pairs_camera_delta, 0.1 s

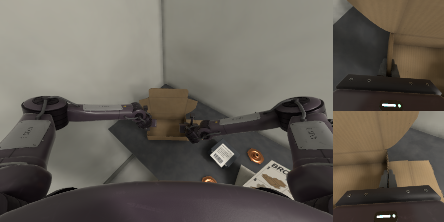R 133 89 762, 0 -15 99, 100 0 1, 2. L -117 96 776, 0 21 98, 100 1 0, 9. Base. Head 0 53. Camera 712, 0 -60 -80

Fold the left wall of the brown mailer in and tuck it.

R: position x=-1 y=+7 z=+6 rotation rx=-0.8 ry=+0.0 rz=-0.8 grip=-1 | L: position x=+0 y=-1 z=+0 rotation rx=+0.1 ry=+0.1 rz=-0.4 grip=-9 | base forward=+0 left=+0 turn_left=+0.0
